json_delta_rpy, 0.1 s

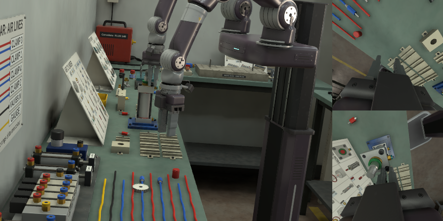R 424 -79 185, 1 0 -100, -95 31 -1, 11. L 473 339 111, 0 0 -100, 34 -94 0, 39. Base. Camera 930 1868 543, -27 -93 -22, -96 26 9

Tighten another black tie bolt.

{"right": {"position": {"x": -2.2, "y": 0.3, "z": 0.0}, "rotation": {"roll": -0.1, "pitch": 0.5, "yaw": 12.0}, "grip": 0.27}}
